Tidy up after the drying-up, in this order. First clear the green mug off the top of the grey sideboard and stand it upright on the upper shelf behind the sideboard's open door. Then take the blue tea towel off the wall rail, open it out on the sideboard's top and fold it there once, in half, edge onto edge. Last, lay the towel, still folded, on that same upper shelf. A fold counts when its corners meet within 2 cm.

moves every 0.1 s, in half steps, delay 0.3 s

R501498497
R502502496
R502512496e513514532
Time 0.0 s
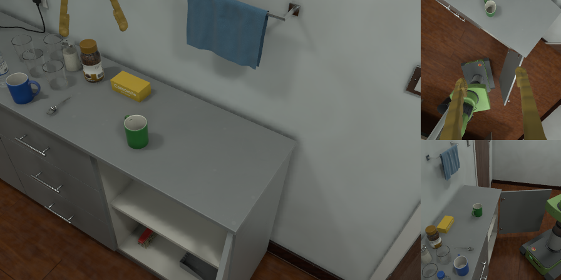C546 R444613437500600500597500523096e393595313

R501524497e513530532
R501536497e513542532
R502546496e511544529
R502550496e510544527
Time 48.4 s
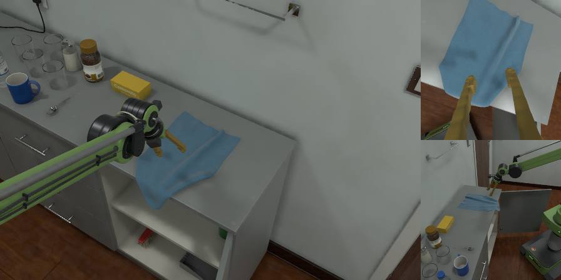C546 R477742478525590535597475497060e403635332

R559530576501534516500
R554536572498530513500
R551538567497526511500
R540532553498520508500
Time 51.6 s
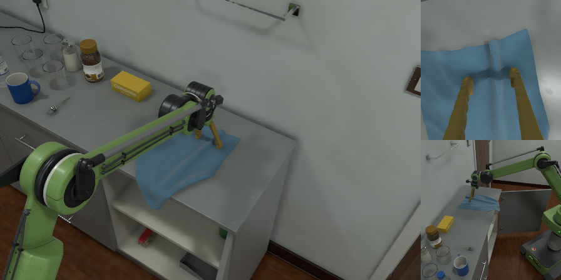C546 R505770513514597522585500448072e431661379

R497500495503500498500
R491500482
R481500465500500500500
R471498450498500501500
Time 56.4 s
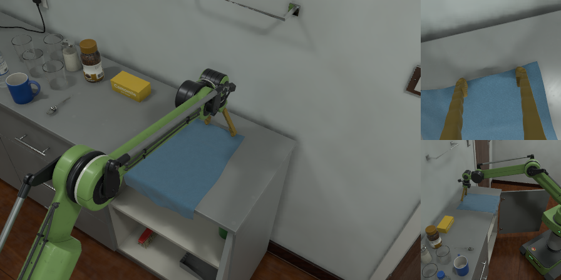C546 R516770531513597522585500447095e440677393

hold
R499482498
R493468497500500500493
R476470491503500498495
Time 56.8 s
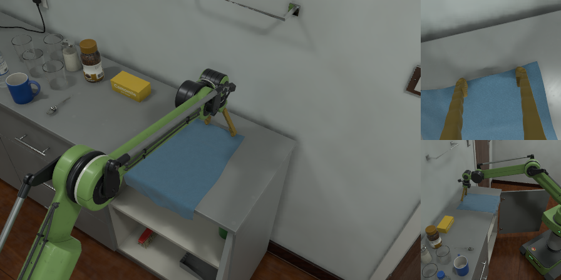C546 R516770531513597522585500447095e440677393

R457484487505500497491
R442492482505500497500
R443498481505500497496
R456506485
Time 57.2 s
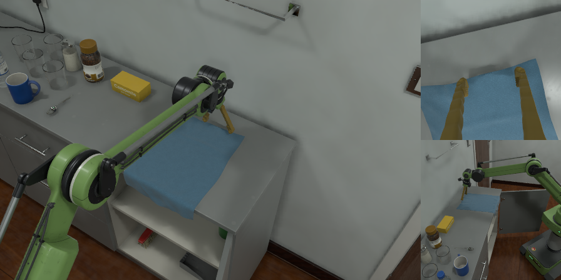C546 R512766530514596524585500447089e438674391

R472514489502500499500
R490522495
R496520498
R502514499
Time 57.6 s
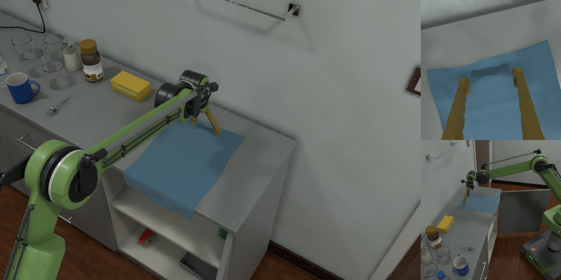C546 R502767527516595527585500448085e431666385

hold
R502504499
hold
R503502501
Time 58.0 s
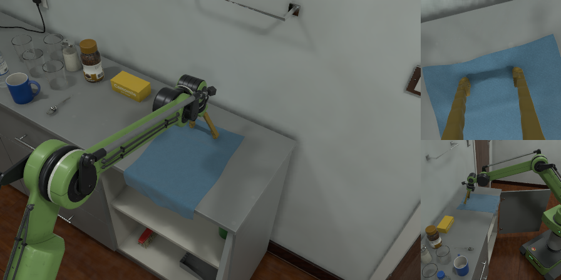C546 R501770526516595527585500447085e430666385

R509502511
R518502524
R525502536
R529502543
R530502545
R529502543
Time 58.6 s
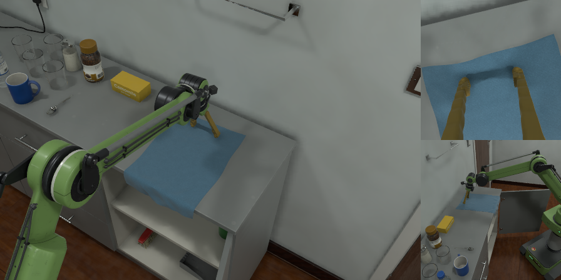C546 R502770529516595526585500447085e431668387

R526502538
R522502531
R513502518
hold
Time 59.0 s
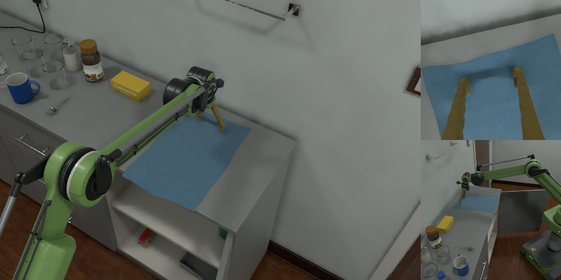C546 R508770538516595526585500447085e436677394

hold
hold
R502486499
R502468499500500500494
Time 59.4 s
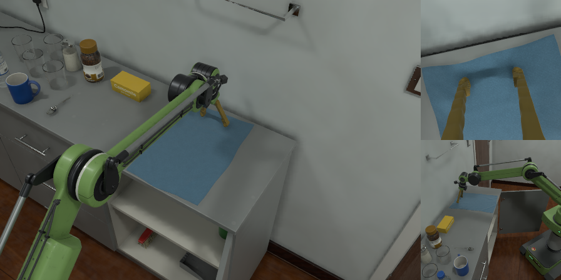C546 R510770542516595526585500447085e438682398

R502460499503500498496
R503464501507500496482
R503472501510500494500
R504480502512500493473
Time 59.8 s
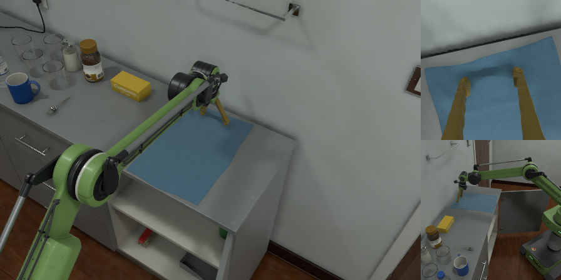C546 R510767543516595526585500447085e437681398

R502486503515500490500
R502486503515500490466
R502486503515500490500
R502488503514500492500
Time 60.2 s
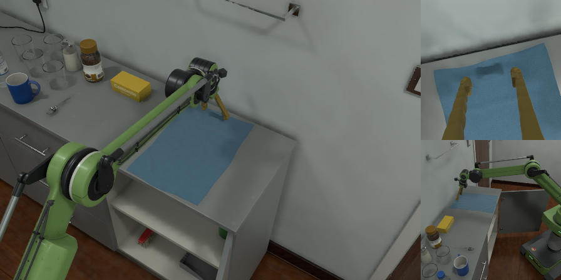C546 R511761543520593532585500447076e436677394

R501492502
hold
hold
hold
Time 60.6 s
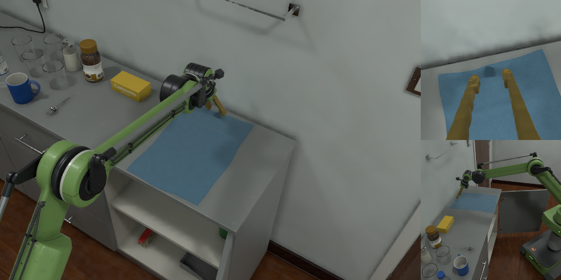C546 R511759544526587542585500447042e433671390

R506510510500496500500
R513524520500492500500
R514532519
R508528509503496501500
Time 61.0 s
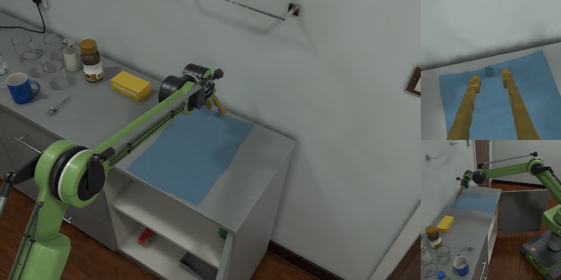C546 R511759544526587542585500447042e433671390

R504528502
R502526499500498500500
R502514499
R502504499
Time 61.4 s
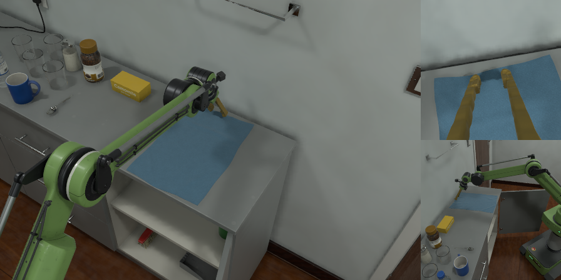C546 R513765548525587544587500451042e435676393

hold
hold
R502498499500500500490
R501498497500500500490
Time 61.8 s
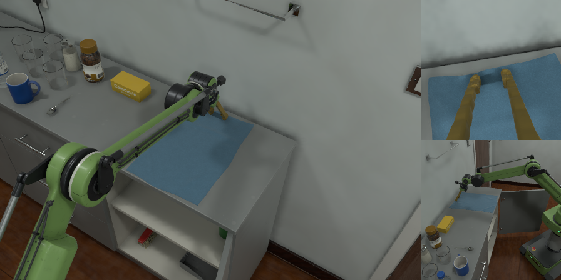C546 R514769548524587544588500452042e436677394

R501498497500500500490
R501500497500500500490
R500500500500500500490
R500500500500500500490
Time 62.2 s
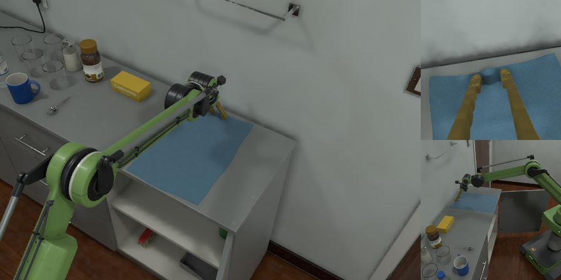C546 R513768548524587544588500452034e436677394

R502500499500500500490
R502500499500500500490
R502500499500500500492
R502500499500500500495
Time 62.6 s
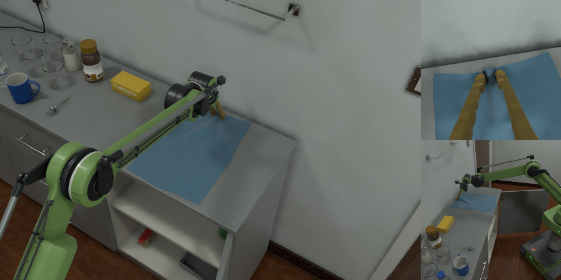C546 R513768548524587544588500452019e436677394

hold
hold
hold
hold
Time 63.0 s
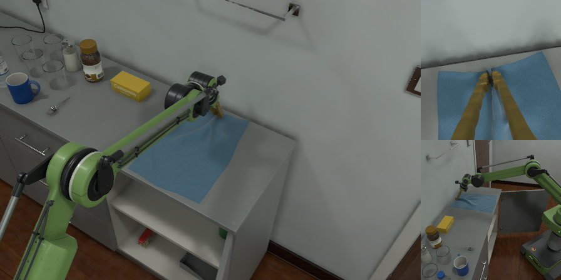C546 R513769548524587544588500452002e436677394

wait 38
R497480492507500496500
R493458485514500492500
R485436472520500490500
R481434462523500488500
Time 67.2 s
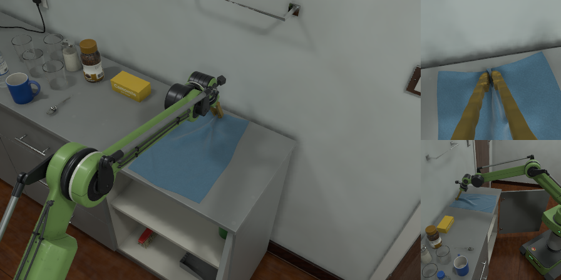C546 R514768548524586544588500452002e436677394

R474436448525500487500
R469450442525500487500
R464464435520500487500
R463474429517500489500
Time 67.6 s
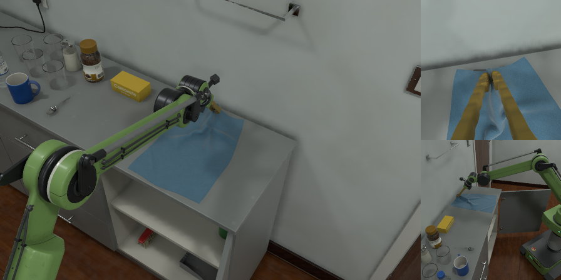C546 R510756542531577556587500452002e430665384

R462484427515500493500
R461492426513500494500
R459498427510500494500
R461496426510500494500
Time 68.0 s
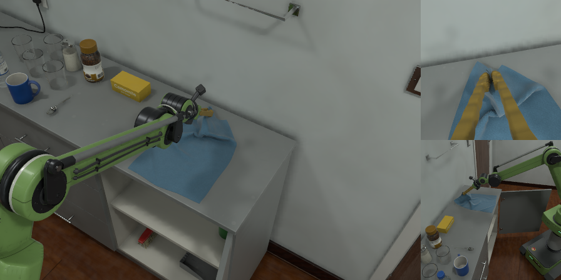C546 R503750528537565567587500452002e422651368

R461496426510500494500
R461496426508500495500
R459498427508500495500
R461498426511500495500
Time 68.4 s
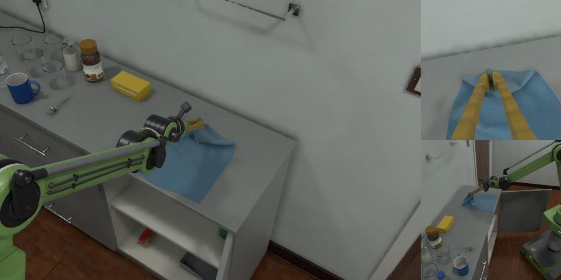C546 R494749513540556572587500451002e415644356

R461502426511500495500
R462510427508500495500
R463524433507500496500
R465536437
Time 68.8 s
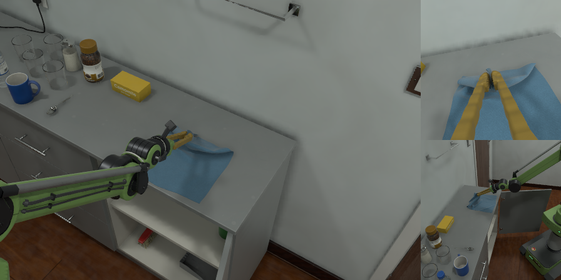C546 R485749497542549576587500451002e409639344

R469548439504500500500
R471552442
R479546454502498499500
R483532466
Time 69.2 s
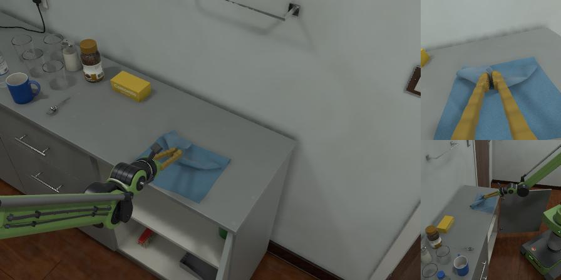C546 R478755484544544578587500451002e405637338

R493518481
hold
hold
R501496497
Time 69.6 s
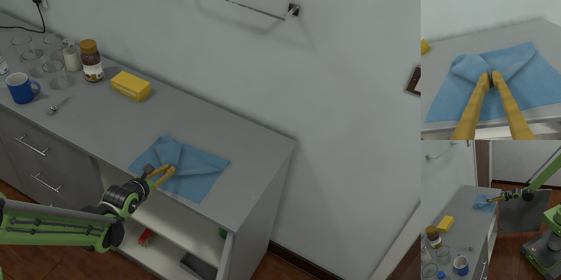C546 R473764475544542580588500452002e406637340

hold
hold
hold
hold
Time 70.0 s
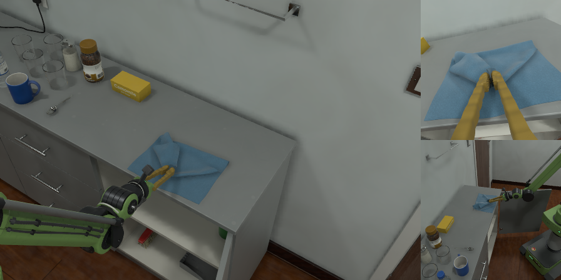C546 R473764475544542579588500452002e407637340

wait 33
R501498497500500500533
hold
hold
hold
hold
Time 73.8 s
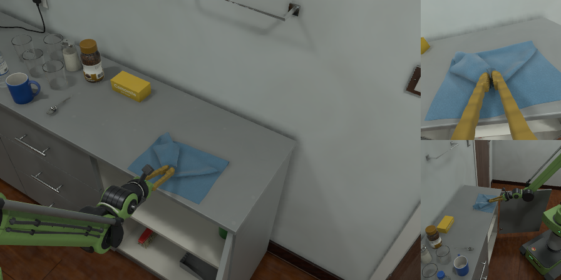C546 R473764475544542579588500452002e406637340

hold
hold
hold
hold
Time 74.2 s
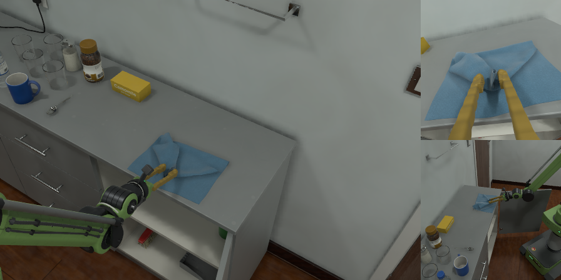C546 R473764475544542579588500452032e406637340

hold
R501480494
R499458491500500500503
R496442490497500502500
R499440498490502506515
R506454510480502513500
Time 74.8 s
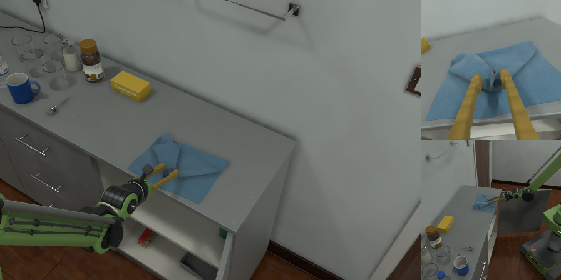C546 R473763475544542579588500452035e406637338

R515472521469502519522
R519484531464504522500
R519486531460504523523
R518490533460502523500
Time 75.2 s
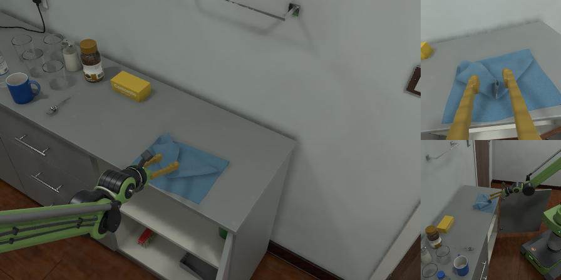C546 R472752475542551575587500451050e399634326

R520492532461502524514
R519498535463502523500
R524504539463502523500
R527514544464502522500
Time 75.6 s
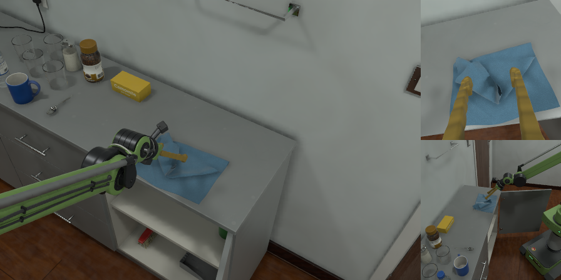C546 R476749482533576556586500449079e402635330

R530520548464500522500
R526520542471500518500
R523516533478500514500
R512508516486500508500
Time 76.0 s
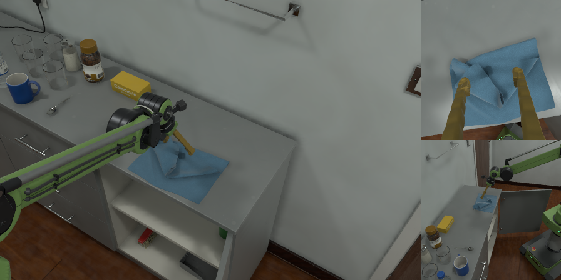C546 R481750490519593532585500447085e411640348

R506504506
hold
hold
R512514500498498501496
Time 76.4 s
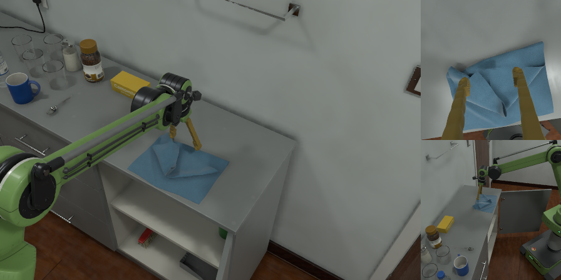C546 R485754498509598515585500448085e420648364

R522530501495494503490
R530544503492492505500
R529546501492492505491
R524544501493494504500
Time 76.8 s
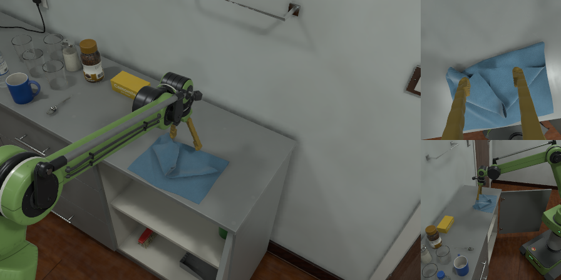C546 R486755498509599514585500448085e420649365

R513536499495496503500
R506528499
R503524498
R501514497
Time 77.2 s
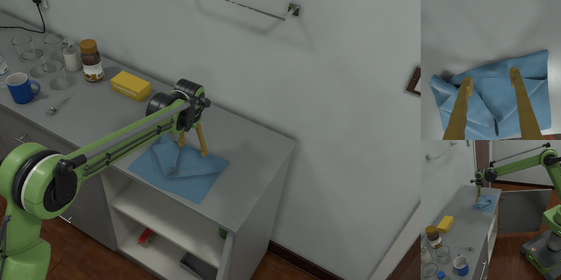C546 R492765498504600509588500453074e426655372

hold
hold
hold
R492504484
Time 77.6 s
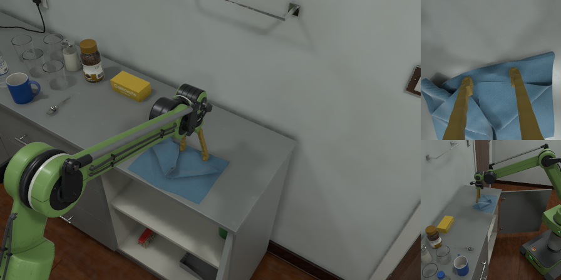C546 R492770498504600508588500453074e427656374

R483504468
R474504455
R469504451500502500500
R466504446
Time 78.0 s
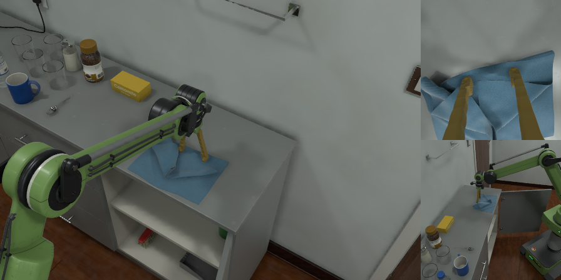C546 R491770496504600508588500453074e427656373

R468504445
R468504445500502500500
R467504447
R471504454498502501500
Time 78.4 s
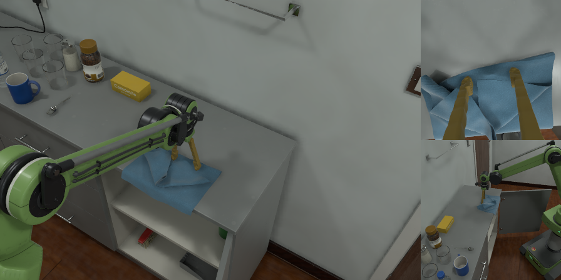C546 R485770486504600508588500453074e422650366

R480504463
R489504479
R494504490
hold
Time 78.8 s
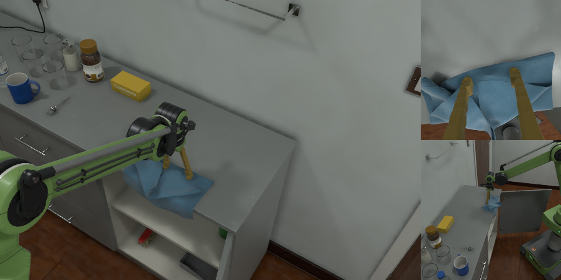C546 R479770477504600508587500451074e418645357

hold
hold
hold
hold
